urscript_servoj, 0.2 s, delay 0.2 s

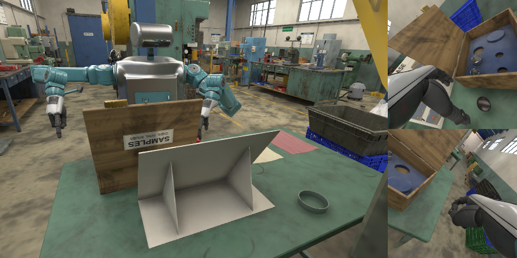R joints 89 95 -75 132 70 -64 43, 418 -386 159, 0 0 -100, 100 -2 0, 0, tips 33 78 95, 29 110 121, 6 40 64. L joints 58 37 -29 111 59 -92 9, 522 183 153, 0 0 -100, -80 60 0, 86, tips 15 4 125, 21 -98 126, 4 -97 126. Torso joints 279. Base. Camera 1305 -43 502, -90 22 -38, 23 97 2
servoj([1.5568, 1.6662, -1.3135, 2.3052, 1.2244, -1.1256, 0.7437]) # right
rq_move(255) # right
set_thumb([0.033, 0.078, 0.095]) # right
set_index([0.029, 0.110, 0.121]) # right
set_middle([0.006, 0.040, 0.064]) # right
servoj([1.0065, 0.6395, -0.5140, 1.9452, 1.0266, -1.6112, 0.1617]) # left
rq_move(26) # left
set_thumb([0.015, 0.004, 0.125]) # left
set_index([0.021, -0.098, 0.126]) # left
set_middle([0.004, -0.097, 0.126]) # left
set_torso([0.279])
set_base([0.000, 0.000, 0.0000])

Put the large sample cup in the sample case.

servoj([1.5569, 1.6656, -1.3133, 2.3055, 1.2235, -1.1272, 0.7444]) # right
set_index([0.029, 0.111, 0.121]) # right
set_middle([0.005, 0.041, 0.064]) # right
servoj([0.8321, 0.8135, -0.3916, 1.9408, 1.0684, -1.4962, 0.0831]) # left
rq_move(19) # left
set_thumb([0.015, 0.005, 0.125]) # left
set_middle([0.004, -0.099, 0.126]) # left
set_base([0.000, 0.000, -0.0001])
